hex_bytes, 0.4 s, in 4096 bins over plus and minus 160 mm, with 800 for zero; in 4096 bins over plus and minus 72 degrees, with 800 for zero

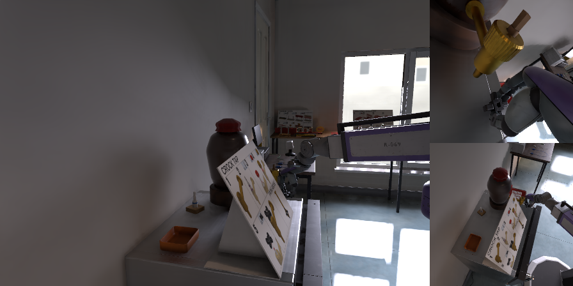R 282 411 1199, 0 100 0, -47 0 88, 26, tips 15 27 121, 23 66 123, 7 68 123, -8 28 65, -17 31 57. Base. Camera 1324, 0 16 99, 100 2 0

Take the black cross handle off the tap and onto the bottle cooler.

7FC801843800800800E29800800800800800800800800800800800800800800800800800800
